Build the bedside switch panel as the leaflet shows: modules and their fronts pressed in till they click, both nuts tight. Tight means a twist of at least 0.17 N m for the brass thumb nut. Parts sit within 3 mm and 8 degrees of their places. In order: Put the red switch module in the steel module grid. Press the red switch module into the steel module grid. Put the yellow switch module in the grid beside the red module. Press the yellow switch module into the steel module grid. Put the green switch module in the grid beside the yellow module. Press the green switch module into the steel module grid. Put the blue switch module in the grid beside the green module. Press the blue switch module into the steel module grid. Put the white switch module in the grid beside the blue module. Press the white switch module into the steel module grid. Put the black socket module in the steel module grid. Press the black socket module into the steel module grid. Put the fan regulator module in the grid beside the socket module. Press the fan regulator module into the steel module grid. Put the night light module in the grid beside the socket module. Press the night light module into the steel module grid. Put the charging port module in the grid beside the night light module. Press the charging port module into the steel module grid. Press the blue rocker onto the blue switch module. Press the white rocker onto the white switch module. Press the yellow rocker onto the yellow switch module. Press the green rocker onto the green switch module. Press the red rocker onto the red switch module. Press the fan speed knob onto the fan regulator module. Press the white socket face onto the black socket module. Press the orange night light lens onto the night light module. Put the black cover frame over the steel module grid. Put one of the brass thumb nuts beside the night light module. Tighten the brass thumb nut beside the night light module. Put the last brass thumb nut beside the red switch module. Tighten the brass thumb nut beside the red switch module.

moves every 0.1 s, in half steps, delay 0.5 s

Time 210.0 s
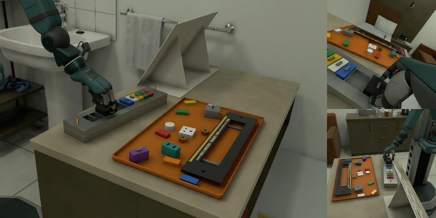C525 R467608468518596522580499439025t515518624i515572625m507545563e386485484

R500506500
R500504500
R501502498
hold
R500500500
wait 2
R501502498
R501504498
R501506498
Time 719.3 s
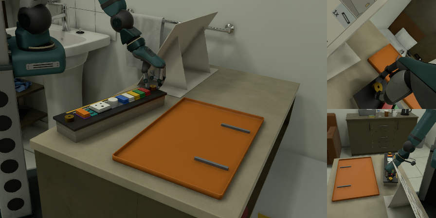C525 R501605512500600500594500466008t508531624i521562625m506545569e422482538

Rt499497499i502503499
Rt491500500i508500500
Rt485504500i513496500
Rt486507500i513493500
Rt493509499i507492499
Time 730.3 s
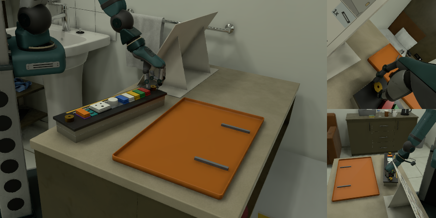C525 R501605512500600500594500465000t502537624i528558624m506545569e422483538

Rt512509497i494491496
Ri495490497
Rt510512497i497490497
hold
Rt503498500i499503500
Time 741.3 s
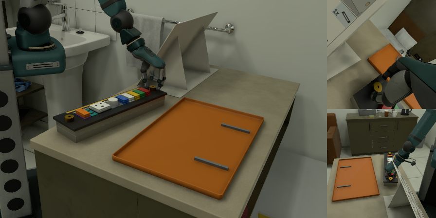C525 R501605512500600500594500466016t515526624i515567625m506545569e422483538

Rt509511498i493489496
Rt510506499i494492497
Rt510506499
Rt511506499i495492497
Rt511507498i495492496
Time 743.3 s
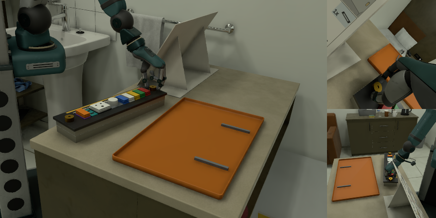C525 R501605512500600500594500466015t515526624i516568625m506545569e422483538

Rt510507500
Rt509506500i495493498
Rt510506499i495493497
Rt510506498i494493496
Rt511507497i494492496
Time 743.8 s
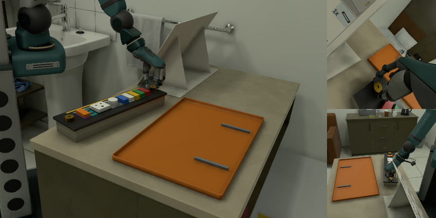C525 R501605512500600500594500465001t501535624i529558624m506545569e422483538

Rt511508497i494492496
Rt511509497i494491497
Rt511511497
hold
Rt504500500i498501500
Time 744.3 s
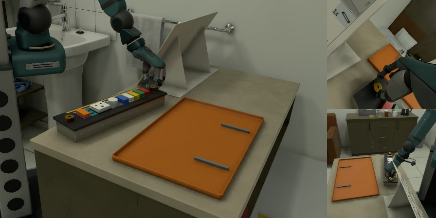C525 R501605512500600500594500466004t505534624i524560625m506545569e422483538

Rt503497500i499503500
Rt503496499i499505499
Rt499497499i501503499
Rt492499500i507501500
Rt486503500i512497500
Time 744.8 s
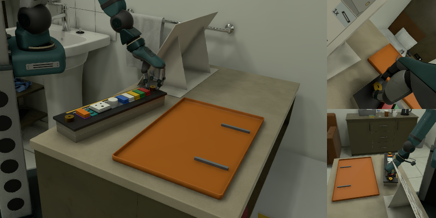C525 R501605512500600500594500466009t513530625i516563625m506545569e422483538

Rt485507500i513493500
Rt491508500i508492500
Rt500509499i501491499
Rt507511499i495489498
Rt509511499i493489497
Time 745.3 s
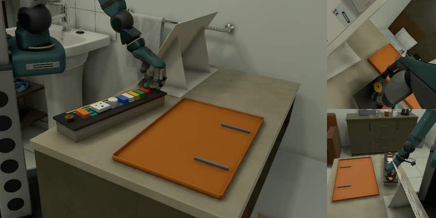C525 R501605512500600500594500465015t511526624i520567625m506545569e422483538

Rt510506500i495492498
Ri495493497
Rt510506498
Rt511507498i495492496
Rt511508497i494492496
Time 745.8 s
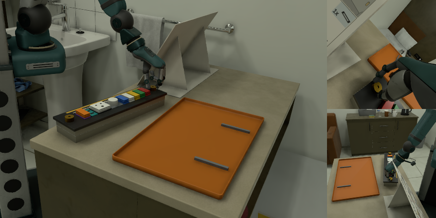C525 R501605512500600500594500465000t502536624i529558625m506545569e422483538

Rt511509497i494492496
Rt511510497i494491496
Rt510511497
Ri498489497
Rt503499500i498502500
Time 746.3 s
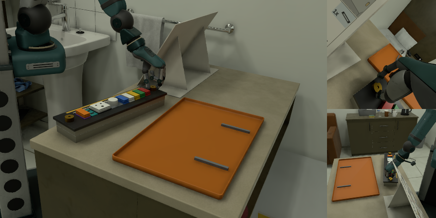C525 R501605512500600500594500466004t505534624i525560625m506545569e422483538

Rt502496499i500505500
Rt500496499
Rt496498500i506502500
Rt490502500i510498500
Rt487506500i513494500
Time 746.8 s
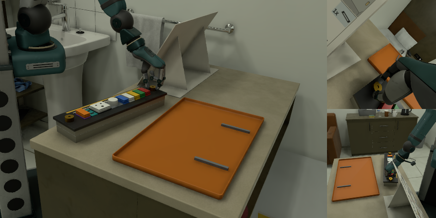C525 R501605512500600500594500466009t512530625i516563625m506545569e422483538

Rt490508500i509493500
Rt497509500i503492499
Rt505510499i496490498
Rt509512499i493488497
Rt510507499i494491497
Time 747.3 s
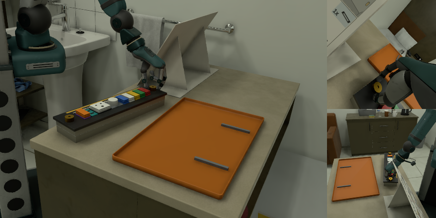C525 R501605512500600500594500465014t506527624i524566625m506545569e422483538

Ri496492497
hold
Rt509507499i496492497
hold
Rt509507499
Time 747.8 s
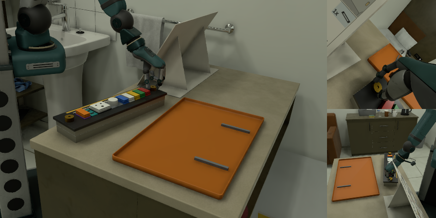C525 R501605512500600500594500465001t502536624i528558625m506545569e422483538

hold
hold
Rt509508499i497492497
Rt507510498i497491496
Rt503505499i499496498
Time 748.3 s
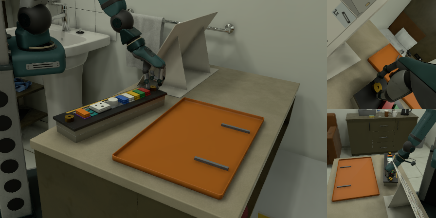C525 R501605512500600500594500466003t503534624i526559625m506545569e422483538

Rt498498499i502502499
Rt497496500i502504500
Rt500495500i499505500
Rt506494500i495505500
Rt510495500i490504500
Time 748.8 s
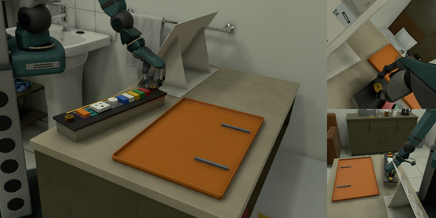C525 R501605512500600500594500466004t504534624i526560625m506545569e422483538

Rt510497500i490503500
Rt499501500i500500501m500500501
Rt503500501i498501501m500499505
Rt503499500i497500500
Rt505506500i496498500m500499504
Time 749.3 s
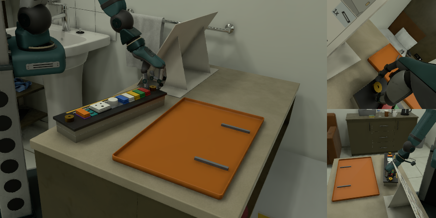C525 R501605512500600500594500465013t506528624i524566625m506545569e422483538

Ri498496500
Ri500495500
Rt501499500i501494500
Rt501504499i501497499
Rt501510498i501493498m500500498
